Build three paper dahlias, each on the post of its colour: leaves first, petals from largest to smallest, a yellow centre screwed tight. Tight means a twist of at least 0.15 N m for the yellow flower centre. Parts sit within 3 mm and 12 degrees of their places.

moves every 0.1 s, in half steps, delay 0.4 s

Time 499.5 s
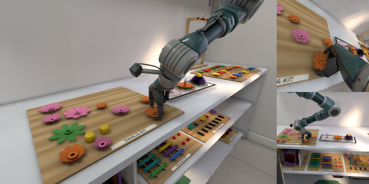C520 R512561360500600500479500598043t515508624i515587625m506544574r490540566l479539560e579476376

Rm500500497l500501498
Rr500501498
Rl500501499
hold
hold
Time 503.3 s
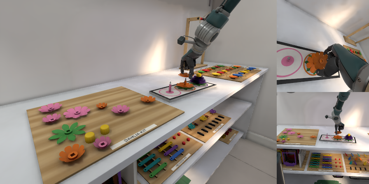C520 R559545427502600500480500598041t515509624i515586625m506544569r490541561l479540555e601428376

R498500495502500501500
R498502495
R497504497
R498504499
R499506497
R501506498
R501508498
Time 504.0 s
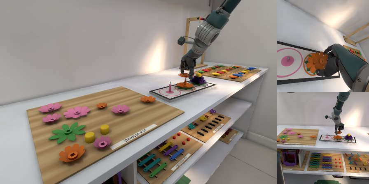C520 R559545427502600501480500598041t515509624i515586625m506544569r490541561l479540555e601428376

R499508497
R499508497
R499506497
R501506498
R501504498
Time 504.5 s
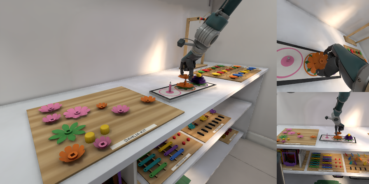C520 R558547427502600501480499598041t515509624i515586625m506544569r490541561l479540555e601430377

hold
hold
hold
R502498496499500502500
R502498496498500504500
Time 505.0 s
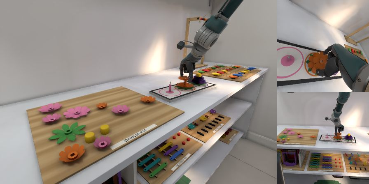C520 R558549427502600501480500598041t515509624i515586625m506544569r490541561l479540555e600432377

R503500499
hold
hold
R499502497
R499504497
hold
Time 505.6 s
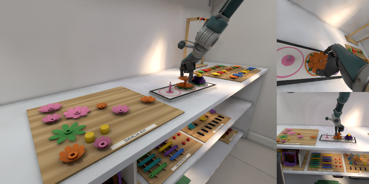C520 R559550427500600500480500598041t515509624i515586625m506544569r490541561l479540555e600432377

R501502498
R499504497
R499506497
R501506498
R501508498
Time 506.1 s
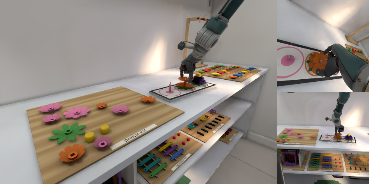C520 R558550427500600500480500598041t515509624i515586625m506544569r490541561l479540555e600432377

R499510497
R499510497
R499508497
R501508498
R501508498
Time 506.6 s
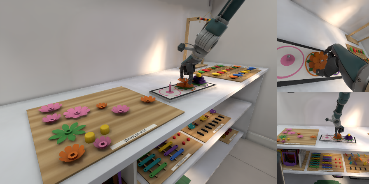C520 R558553427500600500480500598041t515509624i515586625m506544569r490541561l479540555e600435378

R499506497
hold
hold
hold
R501498498
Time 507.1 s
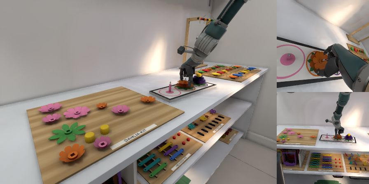C520 R558555427500600500480500598041t515509624i515586625m506544569r490541561l479540555e599437378

hold
hold
hold
hold
Rt500502500i500498500
Rt500501500i500499500
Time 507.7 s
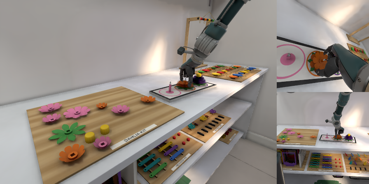C520 R558556427500600500480500598040t515509624i515586625m506544569r490541561l479540555e599437378

Rt500499500i500501500
Rt500498500i500502500
Rt500497500i500503500
Rt500497500i500503500
Rt500497500i500503500
Rm500500502r500500502l500500501
Rm500500504l500499502
Rt500499500i500499500m500500504l500499503
Rm500500503r500500502
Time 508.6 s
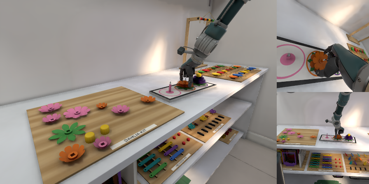C520 R559555427500600500480500598046t515506624i515589625m506544569r490541561l479540555e599437378

Rm500500502l500500502
Rr499500502
Rl500500501
Rr500499501
Rr500499501
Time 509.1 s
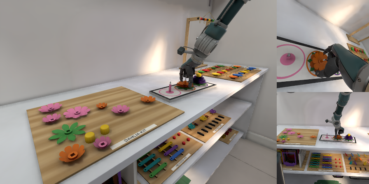C520 R559555427500600500480500598048t515504624i515590625m506543574r490541565l479539559e599437378

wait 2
R499496497
R499492497
R501486498
R501480498
R499470497
R500464496
R501462498
R501468498
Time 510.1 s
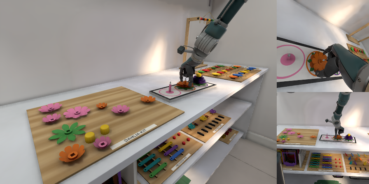C520 R559554427500600500480500598048t515504624i515590625m506544574r490540566l478539560e600435378

R501482498
R497492497
R493494492499502502500
R484492486
R475490478500504500500
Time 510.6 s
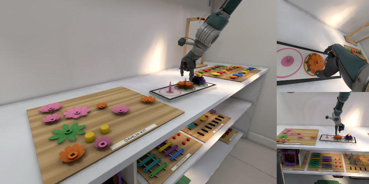C520 R559545427500600500480500598048t515504624i515590625m506544574r490540566l478539560e601428376

R460490467500506500500
R449492457500508500500
R439496451500510500500
R432500445500510500500
R427502443500510500500
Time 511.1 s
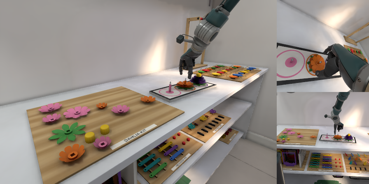C520 R555544424500600500482500598048t515504624i515590625m506544574r490540566l478539560e601428376

R428504441501512498500
R429506444501512498500
R431508445500510500500
R432514445500510500500
R434522446500510500500
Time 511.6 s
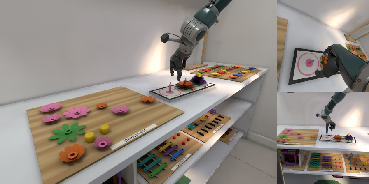C520 R537543411500600500491500600048t515504624i515590625m506544574r490540566l478539560e598438379

R438526448500510500500
R443530452502510501500
R451530458502510501500e452560498
R461528465500508500500
R472520474
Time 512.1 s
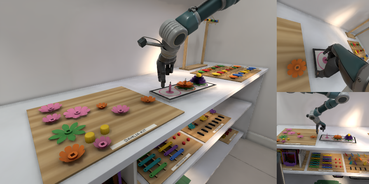C520 R519547397500600500501500600048t515504624i515590625m506544574r490540566l478539560e587458381

R483512484500502500500
R492506490500502500500
hold
hold
hold
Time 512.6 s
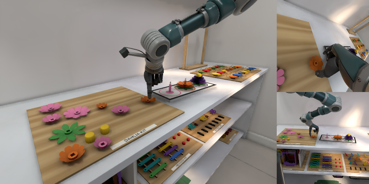C520 R508554389500600500508500600048t515504624i515590625m506544574r490540566l478539560e578469380

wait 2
R501502498
R501506498
R501510498
R499510497
R500510496
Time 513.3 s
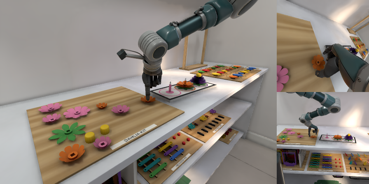C520 R507555388500600500509500600048t515504624i515590625m506544574r490540566l478539560e577470380

R500510496
R501508498
R501508498
R501508498
R501508498
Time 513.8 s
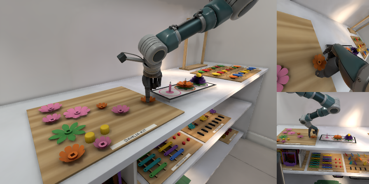C520 R507558388500600500509500600048t515504624i515590625m506544574r490540566l478539560e577472379

R501506498
hold
R501502498
hold
hold
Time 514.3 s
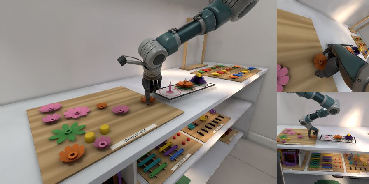C520 R507560388500600500509500600048t515504624i515590625m506544574r490540566l478539560e576473379

hold
Rt500505500i500494500
hold
Ri500494500
Rt500504500i500494500
Rt500504500i500494500
Rt500504500i500495500
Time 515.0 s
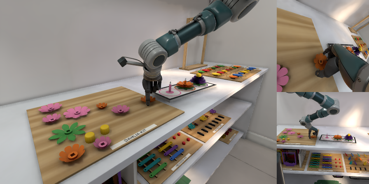C520 R507561388500600500509500600044t515506624i515587625m506544574r490540566l478539560e576473378

Rt500503500i501497500
Rt501504500i501497500m500500497r500500498l500500498
Rt501505500i501496500r500500497
Ri500495500m500500497l501500497
Rt500504500m500500497r500501497
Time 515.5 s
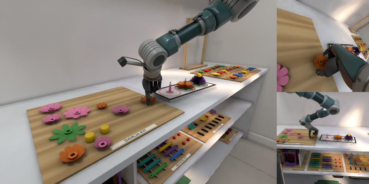C520 R507561388500600500509500600037t515510624i514580625m506544574r490540566l478539560e576473378

hold
Rm500500498l500501498
hold
hold
hold
R499498497
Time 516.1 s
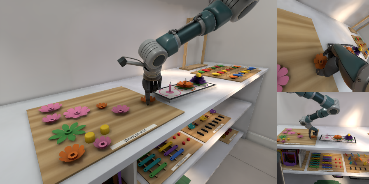C520 R507561388500600500509500600037t515510624i515580625m506544569r490541561l479540556e576473378

R499496497
R499492497
R501488498
R503476499
R504466502
R516454509
R531448518500502500500
R548446535
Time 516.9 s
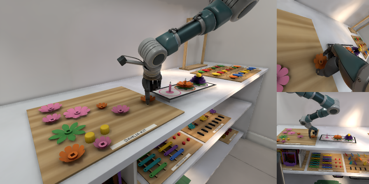C520 R507560388500600500509500600037t515510624i515580625m506544569r490541561l479540555e576473379

R561452545499504502500
R567460550
R567468550500504500500
R568480553500504500500
R572490554500504500500
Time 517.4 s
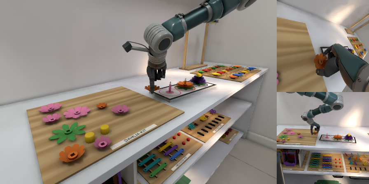C520 R515547394500600500510500599037t515510624i515580625m506544569r490541561l479540555e587458381

R572496554500504500500
R571500552
R570502554502504501500
R570502554502504501500
R565502547499504502500
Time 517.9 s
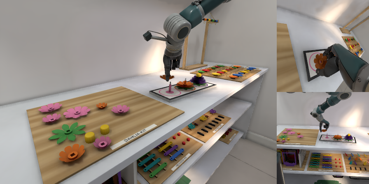C520 R531541407499600500513500599037t515510624i515580625m506544569r490541561l479540555e595443380

R557506539
R545508531502502501500
R535506525
R524504515
R516502509
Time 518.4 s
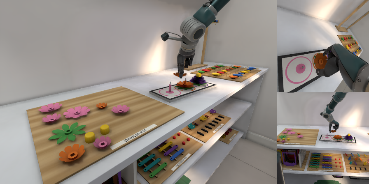C520 R552542422498600499517501599037t515510624i515580625m506544569r490541561l479540555e600431377

R505502502500502500500
R501500498
hold
hold
hold
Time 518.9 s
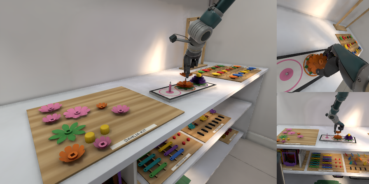C520 R559544428498600500518500598037t515510624i515580625m506544569r490541561l479540555e600430377

R499500497
R496502498500498500500
R496504498
R499504497
R502506496
R501506498
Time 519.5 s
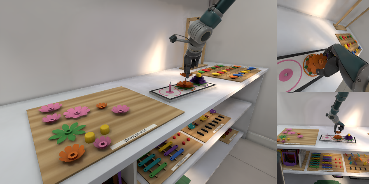C520 R559544428498600500518500598037t515510624i515580625m506544569r490541561l479540555e600431377

R499508497
R499508497
R499508497
R499506497
R499506497
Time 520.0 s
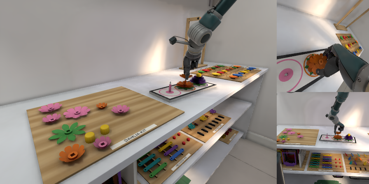C520 R558546428498600500517501598037t515510624i515580625m506544569r490541561l479540555e600432377

R501504498
hold
hold
hold
hold
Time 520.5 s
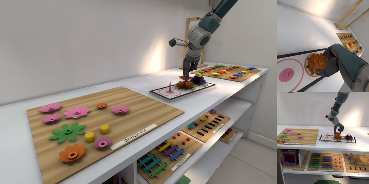C520 R558548428498600500518501598037t515510624i515580625m506544569r490541561l479540555e599434378

R502498496
hold
R502500496
R502502496
R501504498
R501504498
hold
R502502496
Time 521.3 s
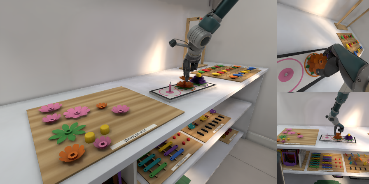C520 R558549428498600500517501598037t515510624i515580625m506544569r490541561l479540555e599434378

R499504497
R499506497
R499506497
R501508498
R501510498
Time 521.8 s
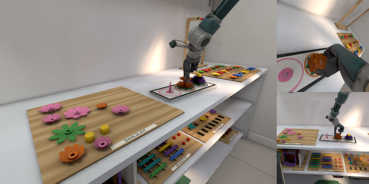C520 R559550428498600500517501598037t515510624i515580625m506544569r490541561l479540555e599435378

R502508496
R500504496
R499502497
R501502498
hold
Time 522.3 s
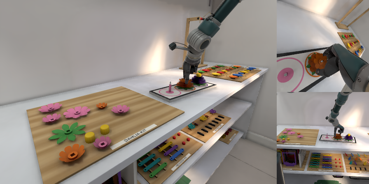C520 R559552428498600500518501598037t515510624i515580625m506544569r490541561l479540555e598437378

hold
Rt499503500i500497500
Rt500501500i500499500
Rt500499500i500501500
Rt500499500i500501500
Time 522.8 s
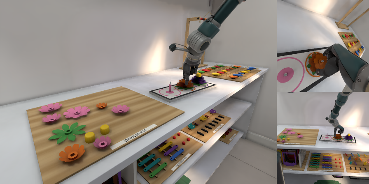C520 R559553428498600500517500598037t515510624i515580625m506544569r490541561l479540555e598438378

Rt500498500i500502500
Rt500497500i500503500
hold
hold
Rt501500500i500502500m500500501r500500501l500500501
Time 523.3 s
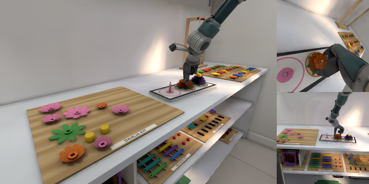C520 R559553428498600500517501598038t515509624i515581625m506544569r490541561l479540555e598438378

Rt500502500m500500503r500500502l500500502
Rm500500504
Rm500500504r500500502l500500502
Rr500500502
Rm500500502r500500502l500500501
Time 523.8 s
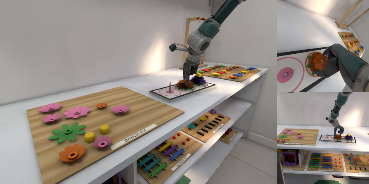C520 R559553428498600500517501598042t515507624i515584625m506544569r490541561l478540555e598438378

Rl500500501
Rr500499501
Rr500499501
Rl501499501
R499496497
R499494497
R499490497
R502486496
R502474496
